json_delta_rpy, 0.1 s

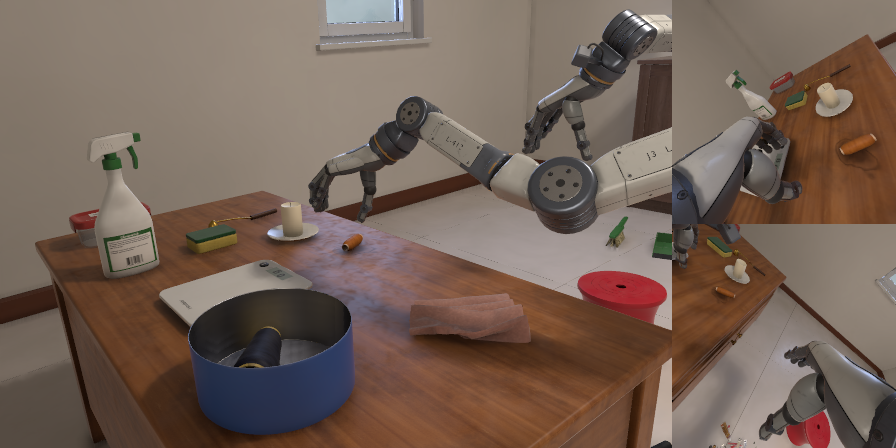R 437 71 191, 0 0 -100, 100 0 0, 96, tips 15 -12 123, 21 106 124, 4 106 125, -13 107 122, -28 104 102. L 635 420 119, 22 12 -97, -83 -50 -25, 59, tips 15 -10 125, 20 -84 125, 4 -83 125, -13 -84 121, -27 -83 111. Camera -119 970 395, 78 -55 -31, -59 -80 -6

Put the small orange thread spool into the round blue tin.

{"left": {"position": {"x": 12.8, "y": -16.7, "z": -7.4}, "rotation": {"roll": 0.2, "pitch": 0.1, "yaw": -1.3}}}
